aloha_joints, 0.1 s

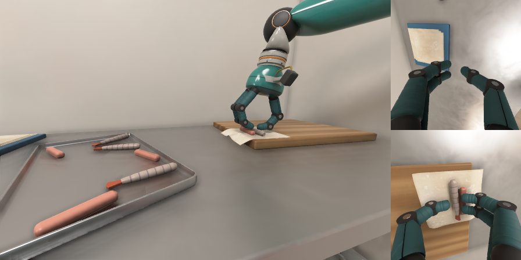R joints 108 90 -80 108 108 -73 -43, 492 -278 880, 2 21 -98, 10 97 21, 18, tips 0 -19 130, 12 17 131, -12 17 131. L joints 103 102 -62 124 95 -80 50, 475 324 962, 31 0 -95, -95 1 -31, 17, tips 0 18 145, 12 -17 147, -12 -17 146. Torso joints 380. Base. Head -18 12. Camera 184 -29 957, 93 -30 -21, -31 -95 0
[1.806, 1.777, -1.074, 2.163, 1.658, -1.405, 0.864, 0.14, 0.000, 0.018, 0.145, 0.012, -0.017, 0.147, -0.012, -0.017, 0.146, 1.887, 1.563, -1.402, 1.892, 1.888, -1.281, -0.751, 0.14, 0.000, -0.019, 0.130, 0.012, 0.017, 0.131, -0.012, 0.017, 0.131, 0.380, 0.000, 0.000, 0.000, -0.313, 0.209]

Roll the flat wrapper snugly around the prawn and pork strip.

[1.806, 1.777, -1.074, 2.162, 1.658, -1.404, 0.864, 0.14, 0.000, 0.018, 0.145, 0.012, -0.018, 0.146, -0.012, -0.017, 0.146, 1.908, 1.551, -1.400, 1.892, 1.874, -1.320, -0.726, 0.14, 0.000, -0.019, 0.129, 0.012, 0.018, 0.131, -0.012, 0.017, 0.131, 0.380, 0.000, 0.000, 0.000, -0.312, 0.209]
